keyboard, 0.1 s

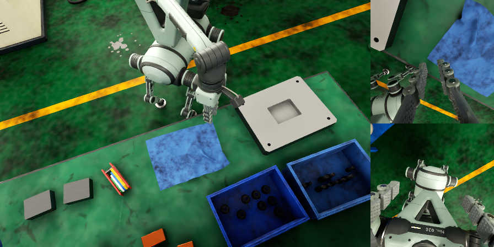R -270 457 766, 0 100 0, -89 0 45, 116. L 22 608 342, 0 100 -1, -46 -1 -89, 22. Camera 1544, -8 89 46, 100 9 0

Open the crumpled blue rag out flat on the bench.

L> d2 s8 e2 l1 x22
